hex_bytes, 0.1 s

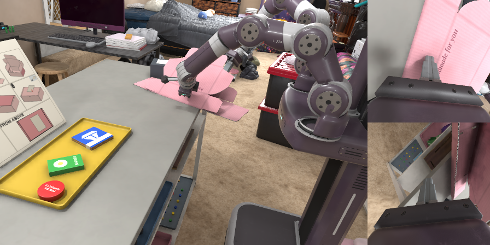R 242 416 1322, -46 83 -33, -50 -54 -67, 0. L 60 438 1097, 9 65 75, 20 -75 63, 0. Base. Camera 1283, 5 47 88, 100 -10 0

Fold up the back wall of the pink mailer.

7FD7FE80A80E8027FDFFF800800800800800800FFF800800800
